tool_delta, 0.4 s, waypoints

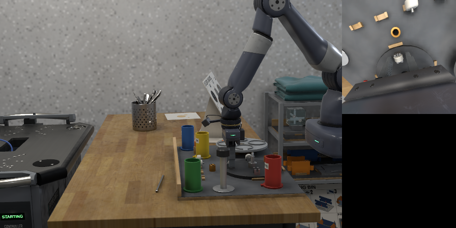R 192 488 1661, 0 100 0, -2 0 100, 38. Base. Camera 534, -1 19 98, 100 3 0

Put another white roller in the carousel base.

R500500490500500501501 B500500500
